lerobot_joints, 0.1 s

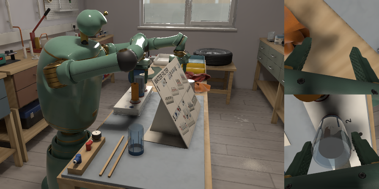R joints 119 0 -83 98 -115 116 156, 402 76 142, 0 0 -100, -100 8 0, 67. L joints 111 47 -83 83 138 -127 21, 592 306 123, 0 0 -100, -87 -49 0, 68. Torso joints 189. Base. Camera 707 -1131 539, -22 91 -36, 97 23 0
{"right_j1.pos": 118.8, "right_j2.pos": 0.0, "right_j3.pos": -83.2, "right_j4.pos": 98.1, "right_j5.pos": -114.8, "right_j6.pos": 116.0, "right_j7.pos": 155.6, "right_grip.pos": 61, "left_j1.pos": 111.4, "left_j2.pos": 47.2, "left_j3.pos": -83.0, "left_j4.pos": 83.3, "left_j5.pos": 138.0, "left_j6.pos": -127.2, "left_j7.pos": 21.1, "left_grip.pos": 61, "t1.pos": 188.9, "forward.pos": 0.0, "left.pos": 0.0, "turn_left.pos": 0.0}

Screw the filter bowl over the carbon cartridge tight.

{"right_j1.pos": 119.0, "right_j2.pos": 0.1, "right_j3.pos": -83.4, "right_j4.pos": 98.2, "right_j5.pos": -114.5, "right_j6.pos": 115.6, "right_j7.pos": 153.3, "right_grip.pos": 61, "left_j1.pos": 111.4, "left_j2.pos": 47.2, "left_j3.pos": -83.0, "left_j4.pos": 83.3, "left_j5.pos": 138.0, "left_j6.pos": -127.2, "left_j7.pos": 21.1, "left_grip.pos": 61, "t1.pos": 188.9, "forward.pos": 0.0, "left.pos": 0.3, "turn_left.pos": 0.0}
